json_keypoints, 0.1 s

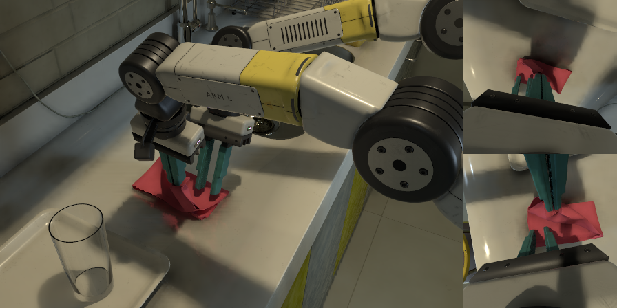R 780 -15 30, 1 42 -91, 100 -2 0, 22. L 817 34 76, 9 -23 -97, 99 -2 10, 2. Camera 431 575 654, 35 -69 -63, -89 -46 0
{"right": {"points": [779.2, -66.0, 138.7, 759.6, -14.9, 29.9, 801.2, -15.7, 29.9]}, "left": {"points": [806.4, 61.8, 192.6, 828.4, 33.5, 77.5, 806.6, 33.9, 75.3]}}

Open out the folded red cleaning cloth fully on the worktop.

{"right": {"points": [777.8, -62.8, 129.9, 758.4, -11.9, 21.0, 800.0, -12.8, 21.1]}, "left": {"points": [806.4, 61.8, 192.6, 827.4, 33.5, 77.5, 807.5, 33.8, 75.5]}}
